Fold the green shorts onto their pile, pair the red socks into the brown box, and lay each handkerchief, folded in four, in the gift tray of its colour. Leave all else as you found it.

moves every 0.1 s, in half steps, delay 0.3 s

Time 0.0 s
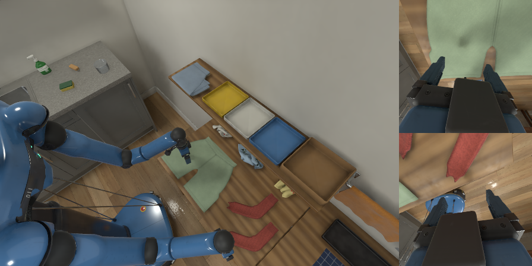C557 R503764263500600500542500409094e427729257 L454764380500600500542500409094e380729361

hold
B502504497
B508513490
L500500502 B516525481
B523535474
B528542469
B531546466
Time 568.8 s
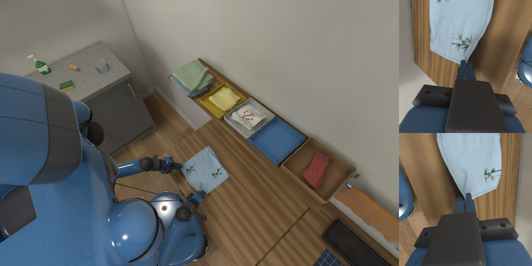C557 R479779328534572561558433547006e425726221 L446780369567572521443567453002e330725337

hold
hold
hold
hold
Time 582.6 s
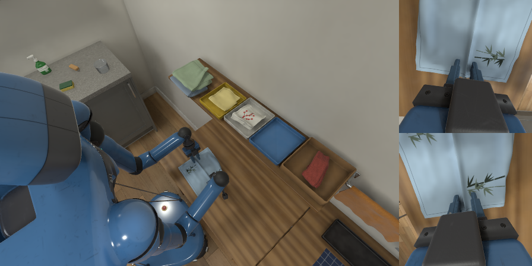C557 R494783344482595525581500558027e451740271 L468783381518595475418500442027e390739356

R500504500500500502493 L500504498498500502493
R500506500
R502506500500500500500 L500506500500500500500
hold
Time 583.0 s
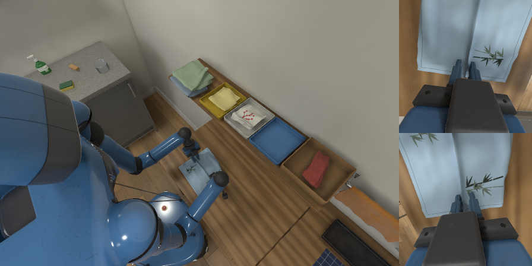C557 R494783344482595525581500558014e451740271 L468783381518595475418500442015e390739356

R500504500500500500495 L500506500500500500495
L500504500
R502506502
L500506500500500500497
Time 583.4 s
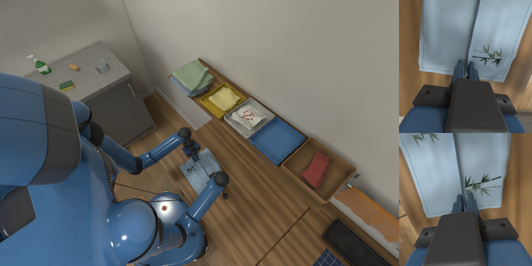C557 R494783344482595525581500558009e451740271 L468783381518595475418500442009e390739356

R500506500
L500506500500500500506
hold
hold
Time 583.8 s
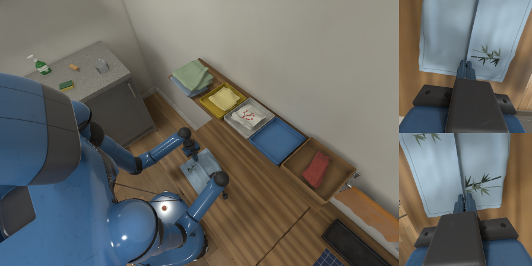C557 R494783344482595525581500558008e451740271 L468783380518595475418500442003e390739356

R500504500 L500506500500500502495
hold
L500504500
R500506500
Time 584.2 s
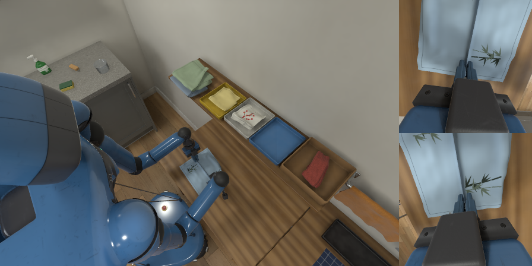C557 R494783344482595525581500558008e451740271 L468783381518595475418500442007e389739356

L500506500
hold
hold
hold
hold
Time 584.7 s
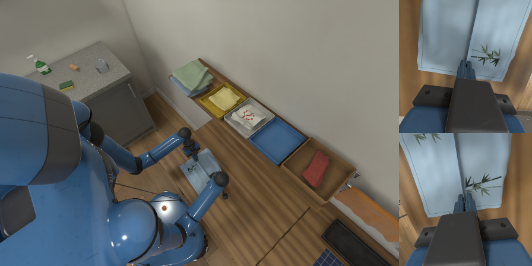C557 R494783344482595525581500558008e451740271 L468783381517595475418500442002e390739356

hold
L500504500
hold
L500506500
R500504500
hold
R502506502
hold
R500506500
hold
hold
L500504500
R500504500
L500506500
R500506500
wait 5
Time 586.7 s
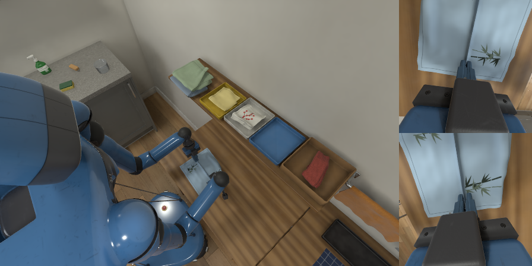C557 R494783344482595525581500558008e451740271 L468783381517595475418499442002e390739356

L500504500
hold
L500506500
hold
R500504500
hold
R500506500
hold
L500504500
hold
L500506500
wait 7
L500504500
hold
L500506500
hold
hold
hold
hold
hold
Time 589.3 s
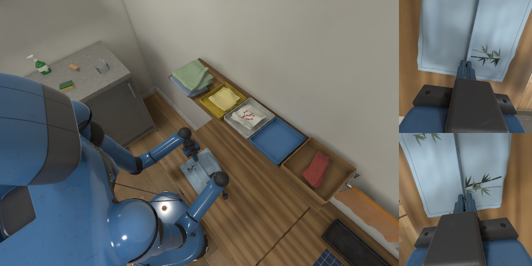C557 R494783344482595525581500558008e451740271 L468783381517595475418499442002e390739356

hold
L500504500
hold
L500506500
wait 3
R502498500500500498500 L500500500500500498500
R502490502503500496500 L500490500503500496500
R501476504505498493495 L502476500505498493500
R501466504507496491493 L502466500508496489500
R498500498500500500500 L498500500500500500500
hold
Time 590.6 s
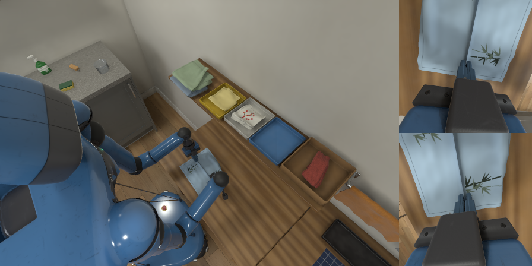C557 R494782344483595526581498558007e451740271 L468782381519595475418501442002e389739355

hold
hold
R500500500
hold
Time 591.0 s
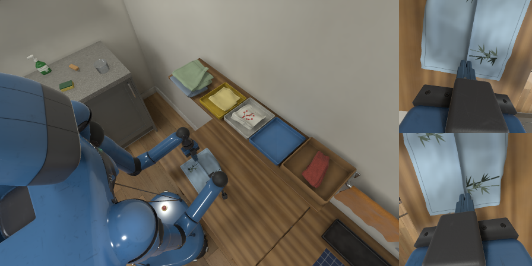C557 R494780344485595527581496558002e450740270 L468781380520595477419503442002e388739355

R500496500 L500494498
R500490500502500498500 L500488500502500498500
R502480502505498495500 L500478500505498495500
R504468503505498491500 L500470500505498491500
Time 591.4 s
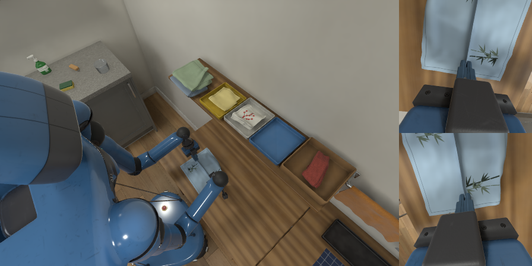C557 R494780345485595527581496558002e451740270 L468781381520595477419503442002e388739355

R505460505508498489500 L500462500508498489500
R507458507509496489500 L500458502508496489500
R509458509509494489500 L502456502510494487500
R511458511510490487500 L503456504512490487500
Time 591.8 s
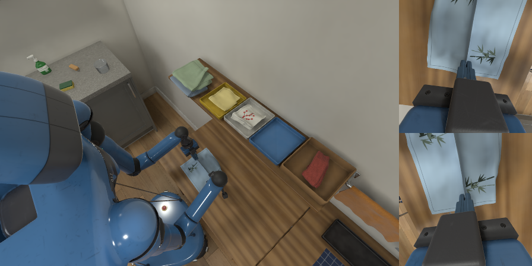C557 R494776345488595530580491559002e450740269 L468776381524595480420508441002e386740354

R512458518512488487500 L503458508512488487500
R513460522511488489500 L502462512510488487500
R515464526509488489500 L500466514509488489500
R516466528509488489500 L502468514509488489500
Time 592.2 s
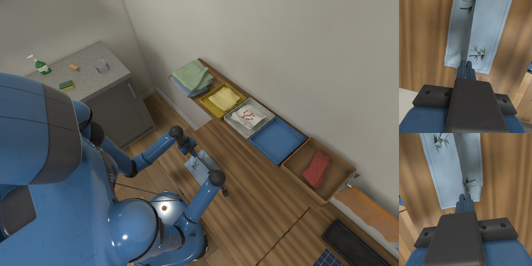C557 R496767347495593536576480562002e450740269 L469767381534593488424520438002e383740352

R518468531511488489500 L502468516511488489500
R518472533512488487500 L502472516511488489500
R520474535512486487500 L502474516511488489500
R519476537511484489500 L502478516511484489500
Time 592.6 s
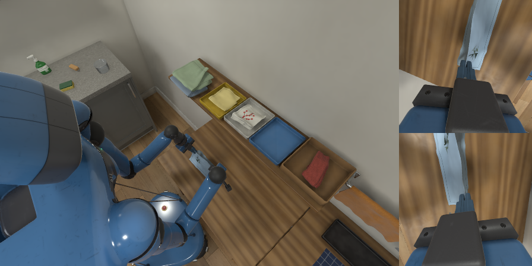C557 R500759352499590543568469566002e453739273 L469759384543590499432531434002e381740350

R519480539511484491500 L504480519511482491500
R519484539511484493500 L504482519511482491500
R517486537511484493500 L502486516509484491500
R516488534509484493500 L502490514509486493500
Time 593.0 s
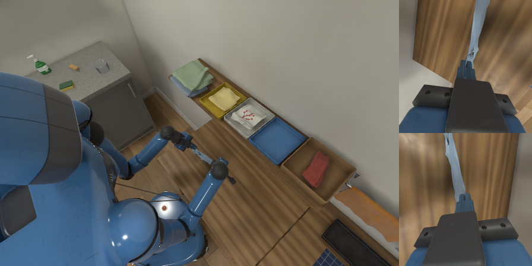C557 R504753360502586551557457570002e456739277 L469753388549586511442542430002e378740349

R513492528507488495500 L502492512507488495500
R510494519504492497500 L503494508504492497500
R505498511504496499500 L501496504502496498500
hold
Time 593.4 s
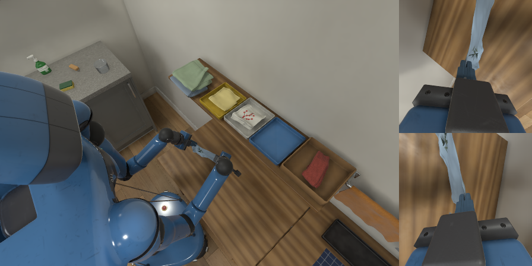C557 R508750368499582557546450573002e461737282 L470750392552582524454550427002e376740348

R500500500
hold
hold
hold
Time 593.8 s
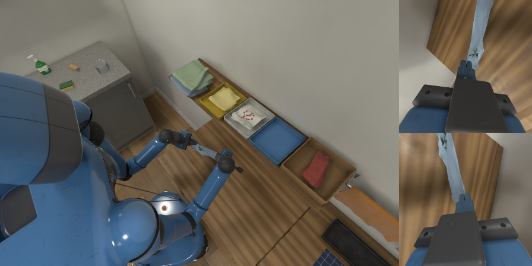C557 R509749371498580559542447573002e462737283 L470749393552581528457553426002e376740348

hold
L500500500
hold
hold
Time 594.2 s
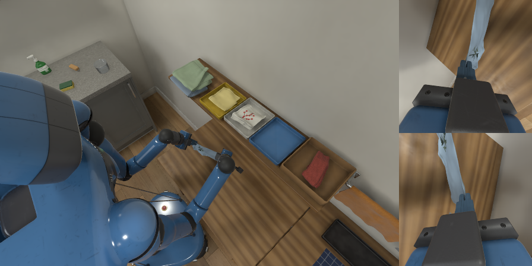C557 R509749371498580560543447573002e462737283 L470749393552581528457553426002e376740348

hold
hold
hold
hold
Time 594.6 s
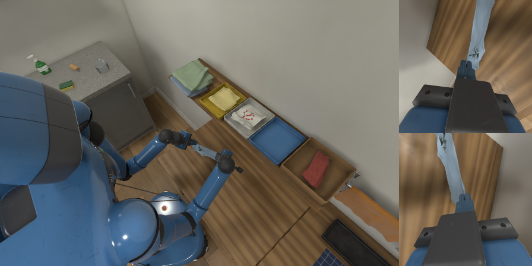C557 R509749371498580560543447573002e462737283 L470749393552581528457553426002e376740348

hold
hold
hold
hold
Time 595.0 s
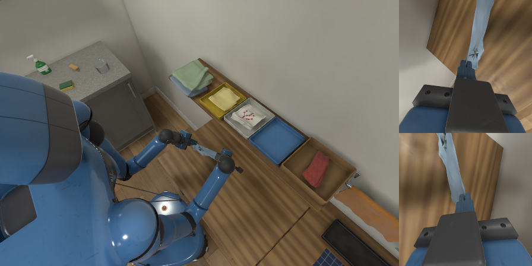C557 R509749371498580560543447573002e462737283 L470749393552581528457553426002e376740348

hold
hold
hold
hold
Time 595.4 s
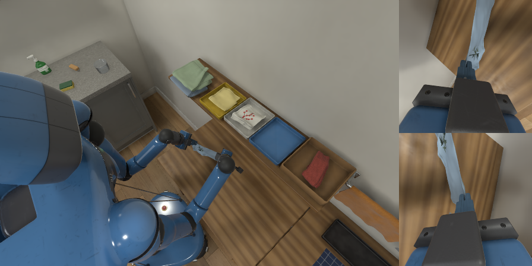C557 R509749371498580560543447573002e462737283 L470749393552581528457553426002e376740348

hold
hold
hold
hold
hold
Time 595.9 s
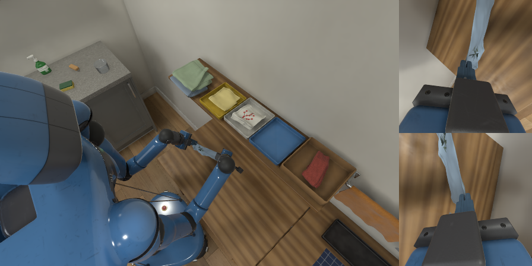C557 R509749371498580560543447573002e462737283 L470749393552581528457553426002e376740348

hold
hold
hold
hold
hold
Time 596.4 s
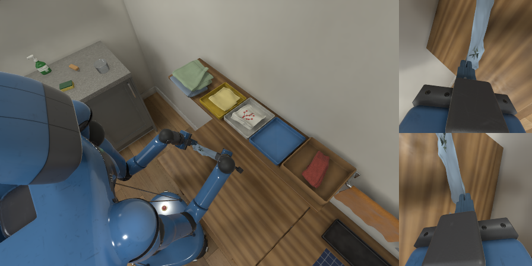C557 R509749371498580560543447573002e462737283 L470749393552581528457553426002e376740348

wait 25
R484498472 L484500470
R472498452 L472500450
R492500487 L492498487
R514500530 L516498530
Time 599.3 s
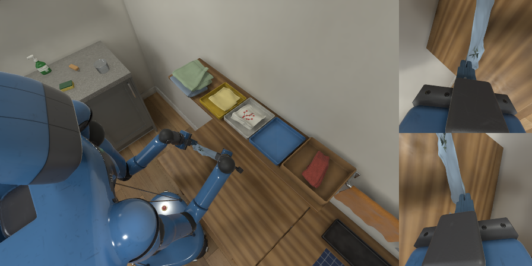C557 R509749371498580560543447573002e462737283 L470749393552581528457553426002e376740348

R505502511 L505502511
R486502472498500500500 L485504474
R497498492 L495500491
R518494533 L516496530
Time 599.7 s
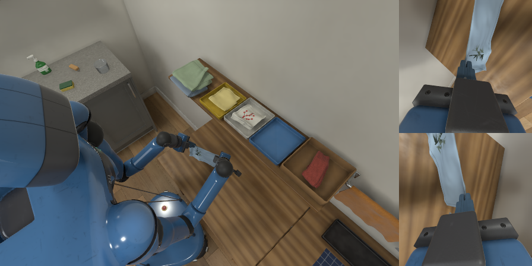C557 R507749369498580560542446573002e461737281 L469748390552581528457553427002e374740347

R520498535 L520500535
R512502518
L503500504
hold
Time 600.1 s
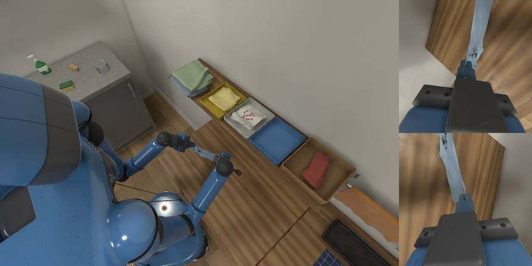C557 R508749369498581559542447573002e461737282 L469749391552581528457553427002e374740347

L496496497
hold
R500500498 L498500500
R500500498
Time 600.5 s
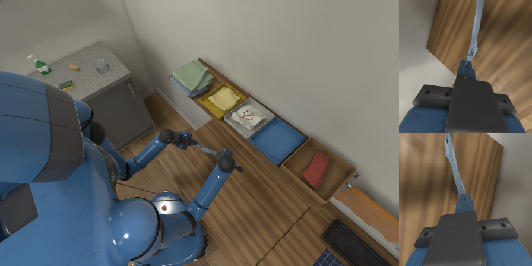C557 R509749372498581559542447574002e462737283 L471749393552581527457552426002e376740348

L500500498
hold
hold
L498498500
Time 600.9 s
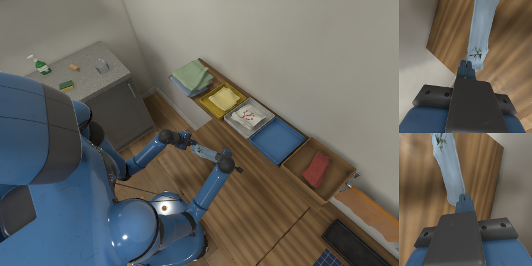C557 R509749371498581559542447574002e462737283 L470749393552581527457553426002e375740348

hold
hold
hold
L500500500
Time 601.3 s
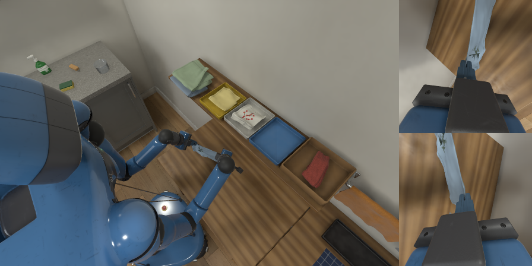C557 R509749371498581559542447573002e462737283 L470749392552581528457553427002e375740348

hold
hold
hold
hold
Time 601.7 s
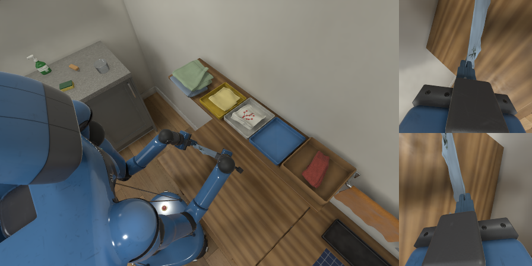C557 R509749371498581559542447574002e462737283 L470749393552581527457553426002e375740348

hold
hold
hold
hold
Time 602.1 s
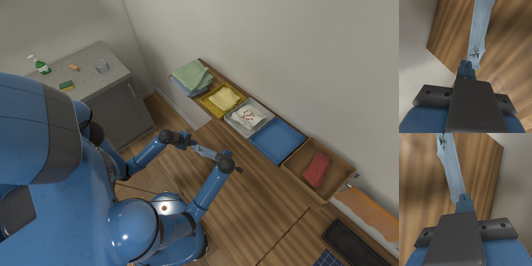C557 R509749371498581559542447574002e462737283 L470749393552581528457553426002e375740348

hold
hold
hold
hold
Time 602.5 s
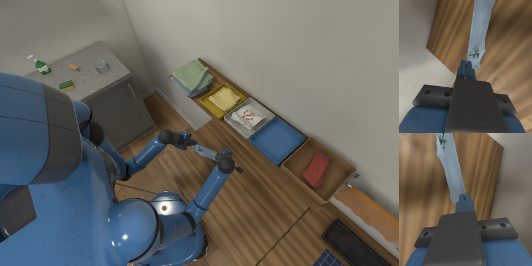C557 R509749371498581559542447574002e462737283 L470749393552581528457553426002e375740348

hold
hold
hold
hold
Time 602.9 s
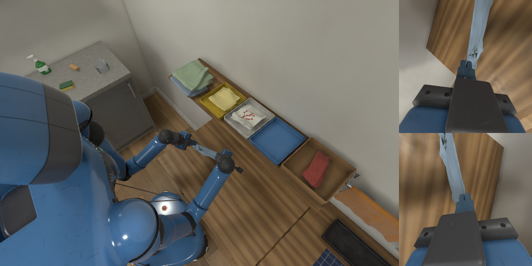C557 R509749371498581559542447574002e462737283 L470749393552581528457553426002e375740348

R500504502 L502504502
R502512502 L503510504502498500500
R502520502502500498500 L503520506
R501528504 L503528506502500498500
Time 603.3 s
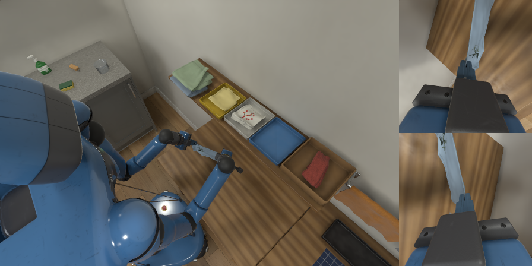C557 R509749371498581559542447574002e462737283 L470749393552581528457553426002e375740348

R500534500504500499500 L501532504504500497500
R499534496504500497500 L498532500504500497500
R492528487506500497500 L493526489506500497500
R487522478507500495500 L489522478507500495500
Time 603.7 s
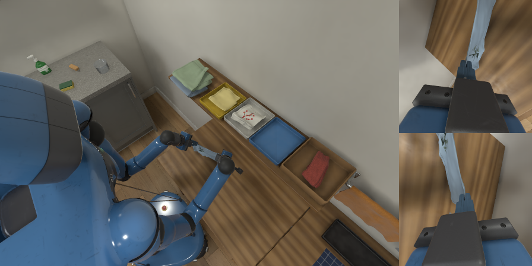C557 R509753372499580560542446573002e461737282 L471753394552580529458554427002e374740347

R484518472507500495500 L486518472507500495500
R482516471506500497500 L484516472506500497500
R483518474506500497500 L484518472506500497500
R485520474506500497500 L483520474506500497500
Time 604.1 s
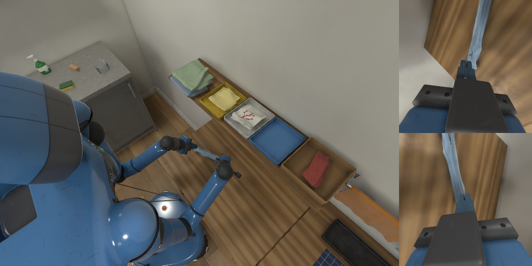C557 R508760369501578563541442571002e456739276 L470760392554578532459558429002e367739345

R485522474506500497500 L485522476504500497500
R485522474506500497500 L485522476504500497500
R485522474504500497500 L485522476506500497500
R487522476504500497500 L485522476506500497500
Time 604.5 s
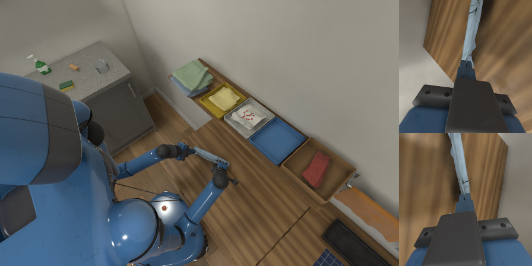C557 R504764363503574567539438568002e449740268 L466764386556574536461562432002e358737344

R487524476506500497500 L485524474504500497500
R485524476506500497500 L487524474504500497500
R485524476506500497500 L487522476506500497500
R487522474506500497500 L485522476506502497500
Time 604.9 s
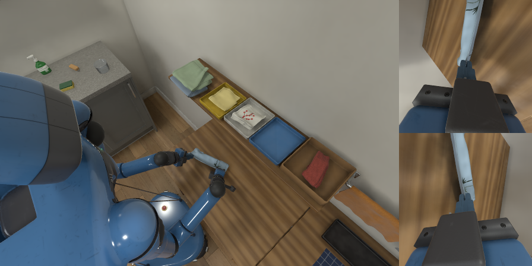C557 R501769357505571570537434565002e442740261 L463769380558571540463566435002e350735345

R485522474506500497500 L483522474505502495500
R485522476505500495500 L485520474505500495500
R485520478505500495500 L485520476506500497500
R487516478504500497500 L487518478506500499500
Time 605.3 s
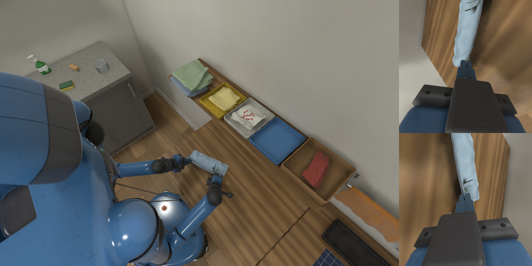C557 R498774352506568573536430562002e435739255 L460774375560568542464570438002e345733349

R490512483504500499500 L490514485504500499500
R493508489 L495508491
R497504496 L497504496
R500502498
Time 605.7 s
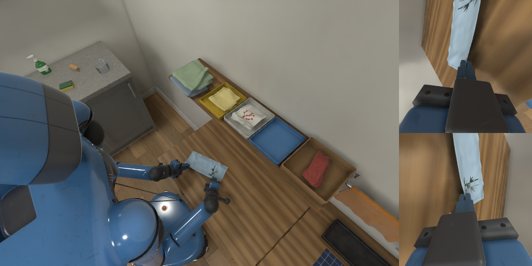C557 R495779347508565576533427559002e429737251 L457778369562564545466574441002e342732356

hold
hold
hold
hold
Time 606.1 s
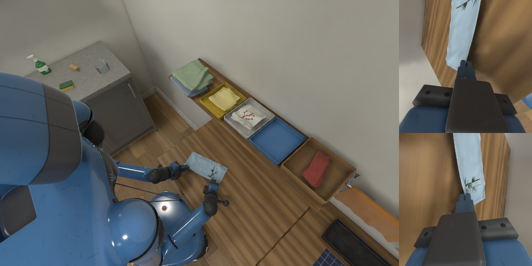C557 R494780345508564576533426558002e427737250 L456779368562564546466574442002e342732357

R500500502 L502500500
R502500502
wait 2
L500500500
hold
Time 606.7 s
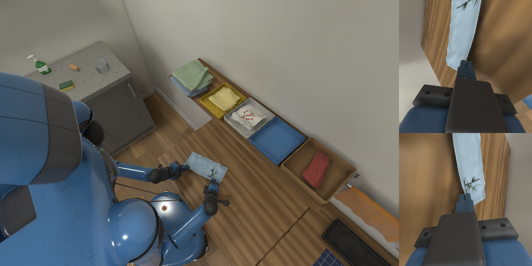C557 R494780345508564576533426558002e428737250 L456779368562564546466574442002e342732357

R500498500502500500514 L500500500500500500514
R500498500502500500506 L500498500500500500506
hold
hold
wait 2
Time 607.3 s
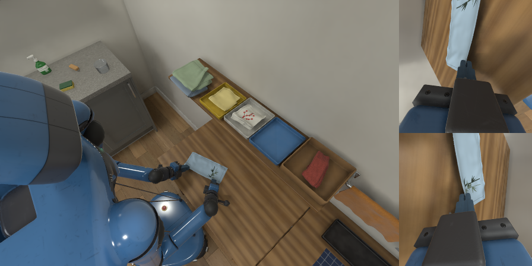C557 R494780345508563577533426558003e428737250 L456779368562564546466574442002e342732357

hold
hold
hold
hold
R500498502500500500507 L500500500500500500507
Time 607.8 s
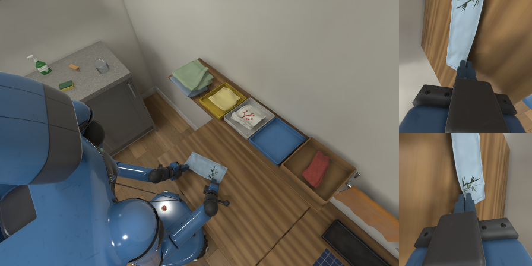C557 R494780345508563577533426558006e427737250 L456779368562564546466574442007e342732357

hold
R500498500 L500498500
hold
hold
hold
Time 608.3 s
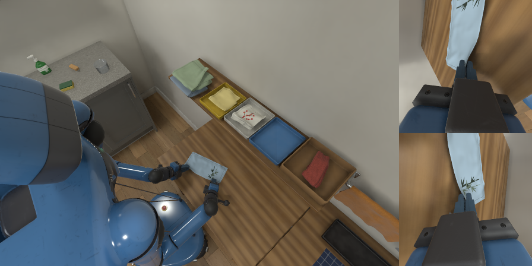C557 R494780346508563577533426558008e428737250 L456779368562564546466574442006e342732357

R500500500500500500507 L500500500500500500507
R500498500
hold
L500498500
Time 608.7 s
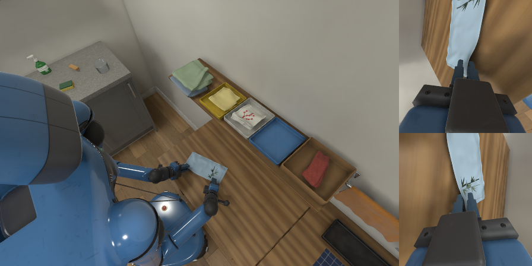C557 R494780346508563577533426558019e428737250 L456779368562564546466574442019e342732357

hold
hold
hold
hold
